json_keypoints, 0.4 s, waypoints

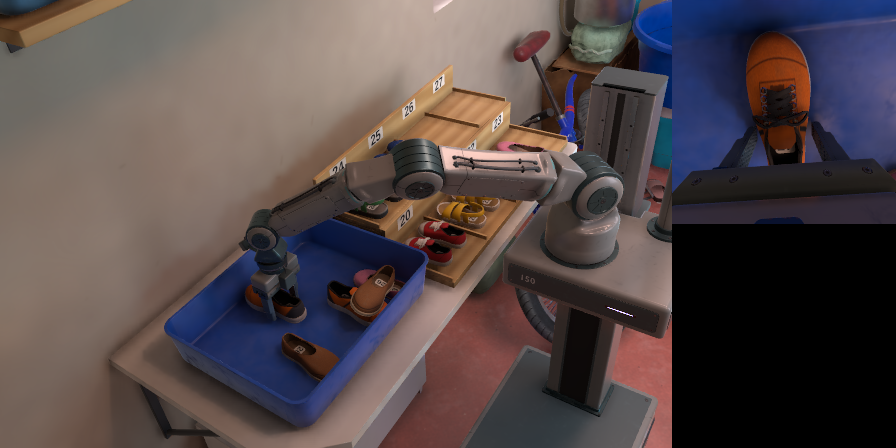R 488 -526 25, 0 0 -100, -100 1 0, 71. Base. Camera 1201 318 1076, -59 -53 -61, -59 80 -12
{"arm": {"points": [488.3, -525.3, 144.8, 534.0, -525.9, 24.8, 442.7, -525.3, 24.8]}, "base": [0.0, 0.0, 0.000]}

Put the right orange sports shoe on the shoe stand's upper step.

{"arm": {"points": [488.0, -525.1, 141.9, 513.8, -525.7, 21.9, 462.5, -525.4, 21.9]}}
